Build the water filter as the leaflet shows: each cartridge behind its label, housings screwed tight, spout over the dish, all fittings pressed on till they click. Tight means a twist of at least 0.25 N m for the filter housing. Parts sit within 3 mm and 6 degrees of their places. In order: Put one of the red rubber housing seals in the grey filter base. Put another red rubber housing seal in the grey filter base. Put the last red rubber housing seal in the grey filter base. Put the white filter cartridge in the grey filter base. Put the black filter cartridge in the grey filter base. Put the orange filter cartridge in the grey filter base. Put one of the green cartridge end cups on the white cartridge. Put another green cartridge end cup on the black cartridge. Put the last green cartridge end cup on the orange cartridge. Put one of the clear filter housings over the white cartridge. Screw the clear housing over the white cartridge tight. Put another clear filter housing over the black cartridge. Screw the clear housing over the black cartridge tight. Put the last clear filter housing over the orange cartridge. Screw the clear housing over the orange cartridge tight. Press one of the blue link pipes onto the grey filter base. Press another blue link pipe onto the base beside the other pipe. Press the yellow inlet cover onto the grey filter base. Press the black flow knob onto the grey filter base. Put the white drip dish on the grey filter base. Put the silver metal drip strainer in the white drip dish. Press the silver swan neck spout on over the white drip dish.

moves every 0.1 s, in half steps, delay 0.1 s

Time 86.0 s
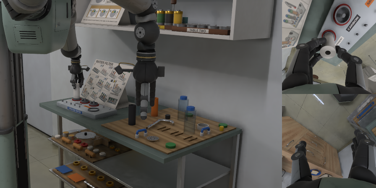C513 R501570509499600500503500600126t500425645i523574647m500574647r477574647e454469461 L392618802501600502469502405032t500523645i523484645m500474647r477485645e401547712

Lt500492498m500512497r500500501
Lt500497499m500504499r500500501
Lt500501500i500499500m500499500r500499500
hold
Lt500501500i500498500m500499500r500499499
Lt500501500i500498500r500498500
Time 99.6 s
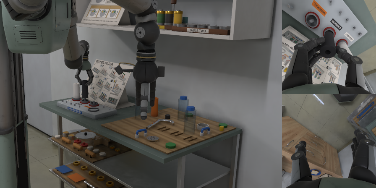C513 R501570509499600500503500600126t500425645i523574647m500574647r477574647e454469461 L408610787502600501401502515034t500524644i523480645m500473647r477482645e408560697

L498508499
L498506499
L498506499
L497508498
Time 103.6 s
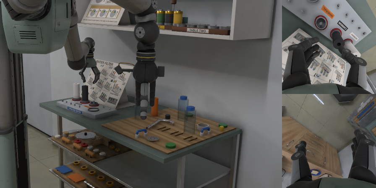C513 R501570509499600500503500600126t500425645i523574647m500574647r477574647e454469461 L419604784502600500402502520053t500536645i523466646m500465647r477466646e413561696

L617498461494512501500
L619504458493512503500
L617508459493510502500
L619510458496512502500
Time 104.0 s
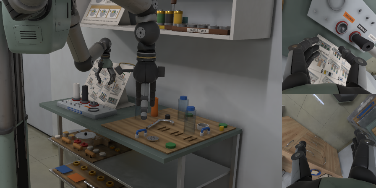C513 R501570509499600500503500600126t500425645i523574647m500574647r477574647e454469461 L445604775500600496404501528053t500536645i523466646m500465647r477466646e423562692

L619508455497512500500
L619506453497512500500
L615504450499512502500
L614504449502514501500
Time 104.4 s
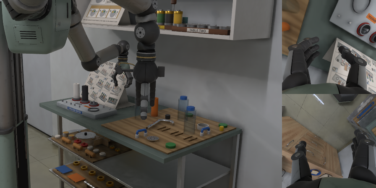C513 R501570509499600500503500600126t500425645i523574647m500574647r477574647e454469461 L472606766497600494407499536053t500536645i523466646m500465647r477466646e432561690

L613502444503514500500
L612500441502514497500
L611500440504514495500
L604502439505512496500
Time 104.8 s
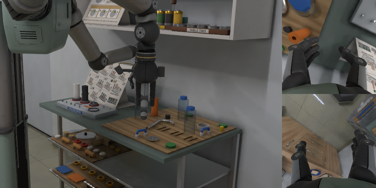C513 R501570509499600500503500600126t500425645i523574647m500574647r477574647e454469461 L494607755496600496411498545053t500536645i523466646m500465647r477466646e441559687

L589504446505512496500
L576508454504510495500
L555514466502508494500
L535518476502506494500
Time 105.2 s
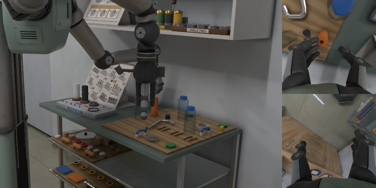C513 R501570509499600500503500600126t500425645i523574647m500574647r477574647e454469461 L516609743498600500415498553053t500536645i523466646m500465647r477466646e448557684

L515512486
hold
L498498499500500500500
hold
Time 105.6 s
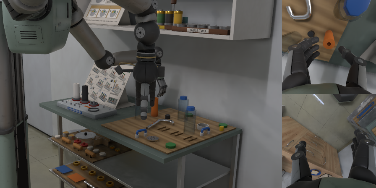C513 R501570509499600500503500600126t500425645i523574647m500574647r477574647e454469460 L519612740500600500416499554053t500536645i523466646m500465647r477466646e450557682

hold
hold
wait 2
L496512502
L494528505
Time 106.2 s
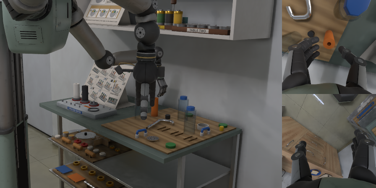C513 R501570509499600500503500600126t500425645i523574647m500574647r477574647e454469460 L520612740499600500416499554053t500536645i523466646m500465647r477466646e450556683

L495536504
L497536500
L498532499
L498526499
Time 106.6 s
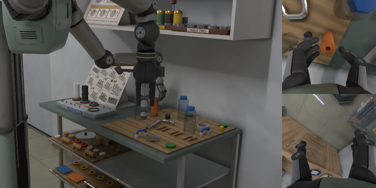C513 R501570509499600500503500600126t500425645i523574647m500574647r477574647e454469460 L519620741499600500416499554053t500536645i523466646m500465647r477466646e449556684

L498514499
hold
hold
hold
hold
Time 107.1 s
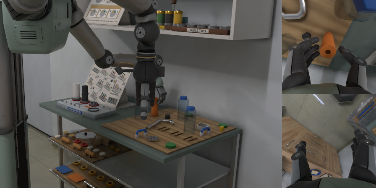C513 R501570509499600500503500600126t500425645i523574647m500574647r477574647e454469461 L519623741499600500416499554053t500536645i523466646m500465647r477466646e449556684

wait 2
Lt500497500i500503500m500503500r500503500
Lt500493500i500507500m500507500r500507500
Lt500490500i500510500m500510500r500510500
Lt500488500i500512500m500512500r500512500
Lt500495500i500503500m500504500r500503500
Lt500497500i500501500m500502500r500501500
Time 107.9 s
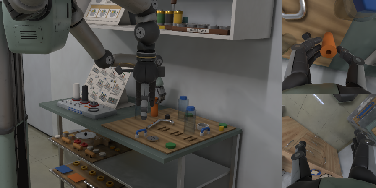C513 R501570509499600500503500600126t500425645i523574647m500574647r477574647e454469461 L519623741499600500416499554037t500528645i523474647m500473647r477474646e449556684

Lt500493498i500501499m500505498r500501499
Lt500489496i500505498m500508497r500505498
Lm500508498
Lt500489497i500505499m500511498r500505499
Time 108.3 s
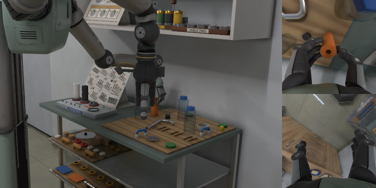C513 R501570509499600500503500600126t500425645i523574647m500574647r477574647e454469461 L519623741499600500416499554034t500525644i523477646m500473647r477477646e449556684

Li500504500
Lt500491498m500513497
Lt500493498
L497488498t500495499i500502500m500511498r500499501
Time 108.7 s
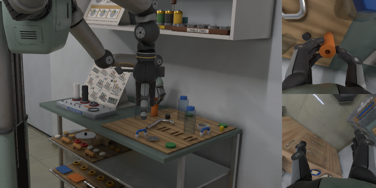C513 R501570509499600500503500600126t500425645i523574647m500574647r477574647e454469461 L519623741499600500416499554033t500524644i523479646m500472647r477482645e449556684

L496474499t500494499
L485464507498496499500
L466462512497490500500t500493498
L439462522496480499500t500491497i500503499m500512497r500502500
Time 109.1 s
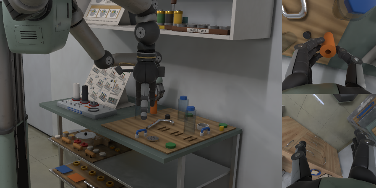C513 R501570509499600500503500600126t500425645i523574647m500574647r477574647e454469461 L517618742500600500415500553034t500525645i523480646m500473647r477481646e449556684

L412466532494472501500t500489497i500504499
L393472538494466501500t500488496m500513496r500503499
L383476539496462499500
L380482536498460499500i500505499m500514497
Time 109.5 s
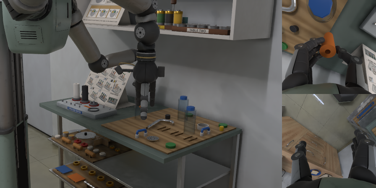C513 R501570509499600500503500600126t500425645i523574647m500574647r477574647e454469460 L498611749501600496405502533033t500524644i523480646m500473647r477483645e442561682

L376484538501458498500
L378486535501460498500
L375486533504458498500
L377488529505458496500
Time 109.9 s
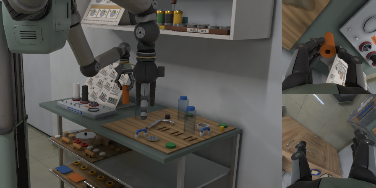C513 R501570509499600500503500600126t500425645i523574647m500574647r477574647e454469461 L471608758504600497400504502033t500524644i523480646m500473648r477484645e432566679

L376488528507458497500
L379488531504458501500
L379490533502460501500
L392494533499464504500
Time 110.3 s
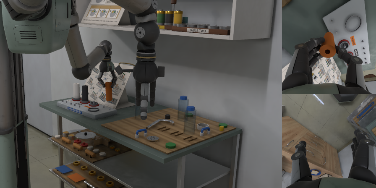C513 R501570509499600500503500600126t500425645i523574647m500574647r477574647e454469461 L445606764506600502405507471033t500524644i523480646m500473648r477484645e422570677

L406500531496468505500
L427506526496474505500
L447512518496482505500
L467512511498488503500
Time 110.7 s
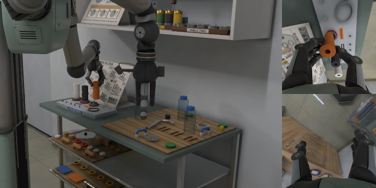C513 R501570509499600500503500600126t500425645i523574647m500574647r477574647e454469461 L427607771503600501413503450033t500524644i523480646m500473648r477484645e415569682

hold
L496498499
hold
hold
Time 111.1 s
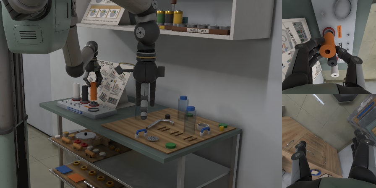C513 R501570509499600500503500600126t500425645i523574647m500574647r477574647e454469461 L424608772502600500415502447033t500524644i523480646m500473648r477484645e413568683

hold
hold
Lt500489497m500515495
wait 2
L500500497
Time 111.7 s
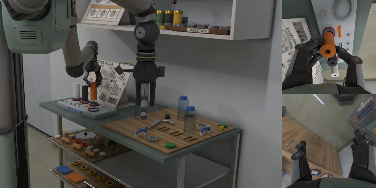C513 R501570509499600500503500600126t500425645i523574647m500574647r477574647e454469461 L424608772502600500415502447033t500524645i523481646m500473647r477484645e413568683

L500502497
L500504497
L498508499
L497508498
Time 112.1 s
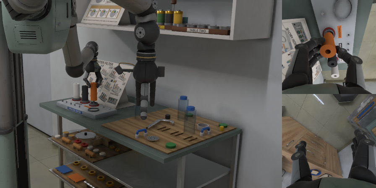C513 R501570509499600500503500600126t500425645i523574647m500574647r477574647e454469461 L424610772502600500415502447033t500524645i523481646m500473647r477484645e413568683

L497508498
L498508499501500498500
L498508499
L498508499
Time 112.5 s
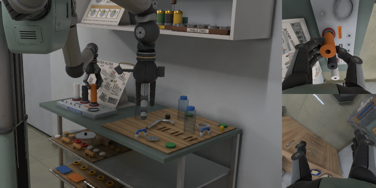C513 R501570509499600500503500600126t500425645i523574647m500574647r477574647e454469461 L424612771503600501415503447033t500524645i523481646m500473647r477484645e413569682

L498508499
L498508499
L498508499
L498508499
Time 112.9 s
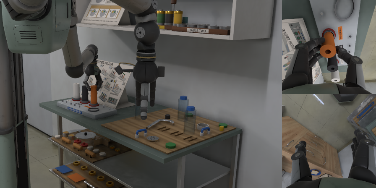C513 R501570509499600500503500600126t500425645i523574647m500574647r477574647e454469461 L424614771503600500415503447033t500524645i523481646m500473647r477484645e413569682

L498508499
L498508499
L498506499
L497506498
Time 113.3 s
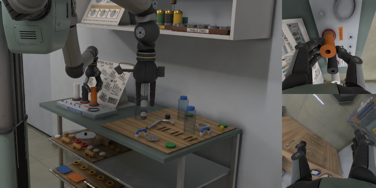C513 R501570509499600500503500600126t500425645i523574647m500574647r477574647e454469461 L424616771503600501415503447033t500524645i523481646m500473647r477484645e413569682

L496508499
L497506500
L498498499
hold
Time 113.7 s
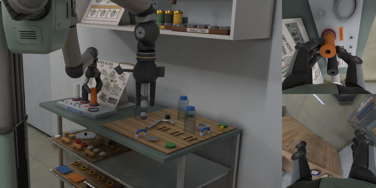C513 R501570509499600500503500600126t500425645i523574647m500574647r477574647e454469461 L424618772503600501415503447033t500524645i523481646m500473647r477484645e413569682

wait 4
Lt500490498i500504498m500513497
Lt500496499i500502499m500506499
Lt500501500i500499500m500499500
Lr500499500
Lt500501500i500499500
Lt500501500i500499500m500499500r500498500
Lt500502500i500498500m500498500r500497500
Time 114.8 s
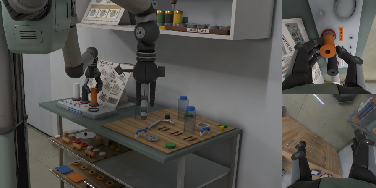C513 R501570509499600500503500600126t500425645i523574647m500574647r477574647e454469461 L424618771503600501415503447036t500526645i523480646m500472647r477483645e413569682

Lt500506500i500492501m500495500r500492501
Lt500509500i500488500m500492499r500487501
Li500489500m500494499r500487501
Lm500497499r500490501
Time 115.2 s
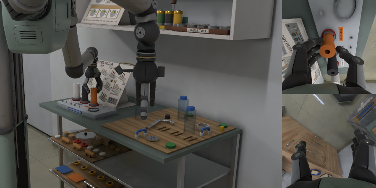C513 R501570509499600500503500600126t500425645i523574647m500574647r477574647e454469461 L424618771503600501415503447045t500530645i523473647m500467647r477476645e413569681

Lm500501500
hold
Lt500501500
hold
hold
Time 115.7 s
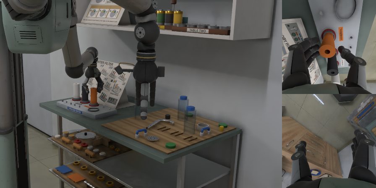C513 R501570509499600500503500600126t500425645i523574647m500574647r477574647e454469461 L424618771503600501415503447052t500535645i523466646m500466647r477467646e413569681

L498472499t500503500i500497500m500498500r500497500
L500450497t500505500i500495500m500496500r500495500
L505448494500502500500
L515460483502504501500t500503500
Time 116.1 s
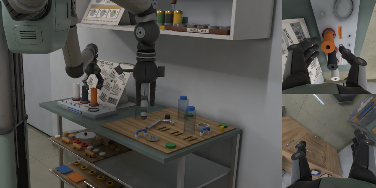C513 R501570509499600500503500600126t500425645i523574647m500574647r477574647e454469461 L424611771503600501415503448056t500538645i523464646m500464647r477464646e413569682

L533474465503508502500
L554486443504512505500
L572502421504516505500
L580512407504520505500
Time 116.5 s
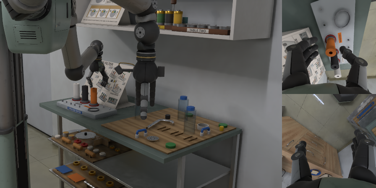C513 R501570509499600500503500600126t500425645i523574647m500574647r477574647e454469461 L434607762500600504411502454059t500539645i523462646m500462647r477462646e414571676

L584516398502522504500
L581516396500520503500
L576516395499520502500
L575514394499522502500
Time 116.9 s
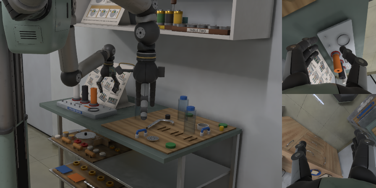C513 R501570509499600500503500600126t500425645i523574647m500574647r477574647e454469461 L452610739497600506405499468059t500539645i523462646m500462647r477462646e412575661

L573512393498522499500
L573510390497520498500
L570508390497520498500
L570508390497520498500
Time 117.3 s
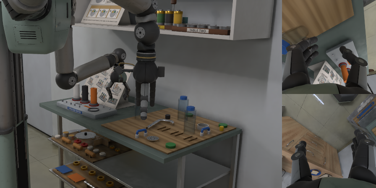C513 R501570509499600500503500600126t500425645i523574647m500574647r477574647e454469461 L469613715498600505401499484059t500539645i523462646m500462647r477462646e408577650

L571508389495520496500
L570508390495520496500
L573510390495520496500
L574514388497520498500
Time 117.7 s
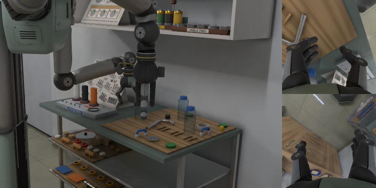C513 R501570509499600500503500600126t500425645i523574647m500574647r477574647e454469461 L482615694500600504400500498059t500539645i523462646m500462647r477462646e407577645

L574514391498520499500
L574516391498518499500
L576518392498518499500
L578520393498518499500
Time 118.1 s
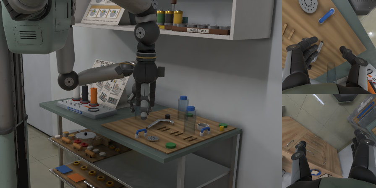C513 R501570509499600500503500600126t500425645i523574647m500574647r477574647e454469461 L501619666500600503401500514059t500539645i523462646m500462647r477462646e412577646

L578522396497518498500
L578524396497516498500
L576526399497516498500
L573530403497518498500
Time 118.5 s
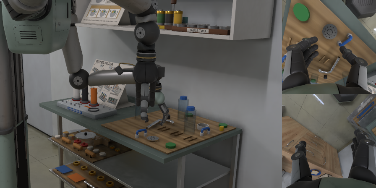C513 R501570508499600500503500600126t500425645i523574647m500574647r477574647e454469461 L518624642501600503404500527059t500539645i523462646m500462647r477462646e425575645

L565532414496516499500
L553534430496512499500
L536534450497510498500
L524530468497506498500
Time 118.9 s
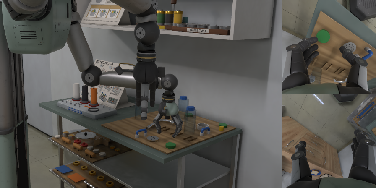C513 R501570508499600500503500600126t500425645i523574647m500574647r477574647e454469461 L532632625501600501407500537059t500539645i523462646m500462647r477462646e441570641

L509516487
L502504497
hold
hold
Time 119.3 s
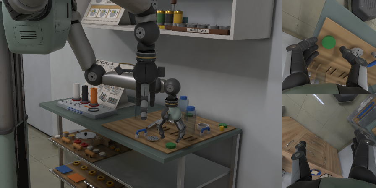C513 R501570508499600500503500600126t500425645i523574647m500574647r477574647e454469460 L534635621501600500408501539059t500539645i523462646m500462647r477462646e444568640

hold
hold
L498498503500502500500
hold
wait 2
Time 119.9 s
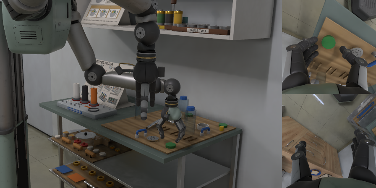C513 R501570508499600500503500600126t500425645i523574647m500574647r477574647e454469460 L534635622501600500408501539059t500539645i523462646m500462647r477462646e444568640

hold
hold
L499500504
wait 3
L498500503
L498506503
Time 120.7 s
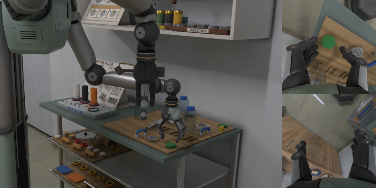C513 R501570508499600500503500600126t500425645i523574647m500574647r477574647e454469460 L534635622501600500408501539059t500539645i523462646m500462647r477462646e444568640

L498510503
L500508503500500497500
L499508502
L497510500
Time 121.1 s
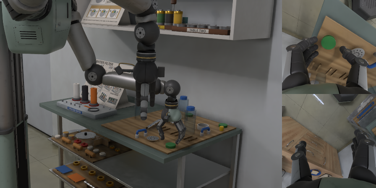C513 R501570508499600500503500600126t500425645i523574647m500574647r477574647e454469460 L534637622502600500408502539059t500539645i523462646m500462647r477462646e444568640

L499510502
L499510502
L499508502
L499508502
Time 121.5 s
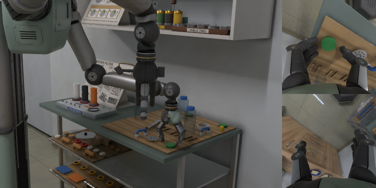C513 R501570508499600500503500600126t500425645i523574647m500574647r477574647e454469460 L534640622502600500408502539059t500539645i523462646m500462647r477462646e445568640

L497510500
L497510500
L498508503
L498508503
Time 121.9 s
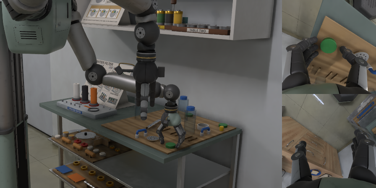C513 R501570508499600500503500600126t500425645i523574647m500574647r477574647e454469460 L534642622502600500408502539059t500539645i523462646m500462647r477462646e445568640

L499508502
L499498502
hold
hold
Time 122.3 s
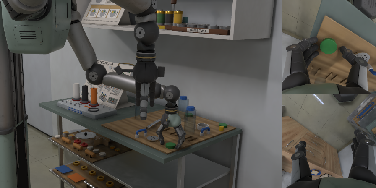C513 R501570508499600500503500600126t500425645i523574647m500574647r477574647e454469461 L534643622502600500408502539060t500540645i523462646m500462647r477462646e446568640

hold
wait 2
Lt500498500i500501500m500501500r500501500
Lt500495500i500505500m500505500r500505500
Lt500492500i500508500m500508500r500508500
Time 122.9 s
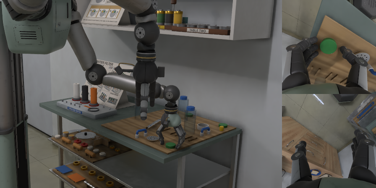C513 R501570508499600500503500600126t500425645i523574647m500574647r477574647e454469460 L534643622502600500408502539060t500540645i523462646m500462647r477462646e445568640

Lt500489500i500511500m500511500r500511500
Lt500488500i500512500m500511500r500511500
Lt500497500i500501500m500502500r500501500
Lt500494499i500501500m500503499r500501500
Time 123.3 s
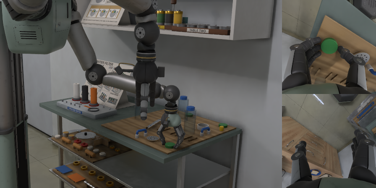C513 R501570508499600500503500600126t500425645i523574647m500574647r477574647e454469460 L534643622502600500408502539044t500532645i523472646m500470647r477472646e445568640

Lt500490497i500501499m500507498r500502499
L497500500t500489497i500503499m500508498
Lt500487497i500506499m500511498r500506499
Lm500513497
